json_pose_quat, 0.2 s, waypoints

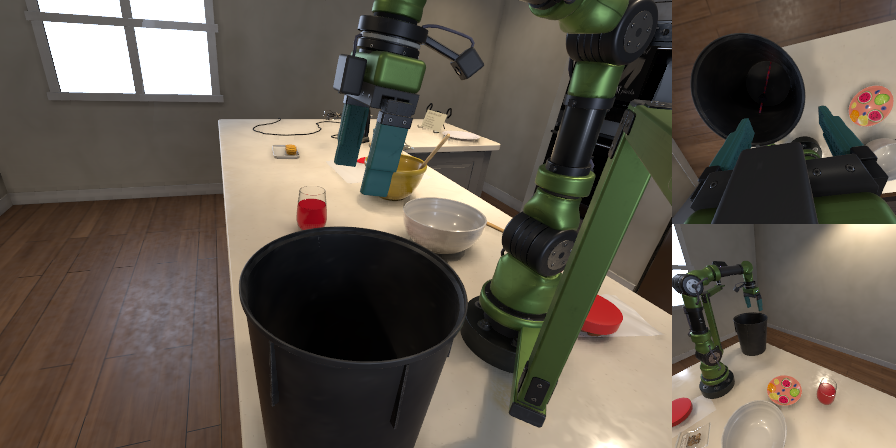R 223 263 367, 11 11 -99, 69 -72 0, 94. Camera 59 642 497, 40 -80 -44, -88 -47 6
{"arm": {"position": [0.223, 0.263, 0.367], "rotation": [0.030, -0.926, -0.371, -0.071], "gripper": 0.094}}

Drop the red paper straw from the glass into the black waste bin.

{"arm": {"position": [0.234, 0.246, 0.399], "rotation": [0.029, -0.933, -0.350, -0.081]}}
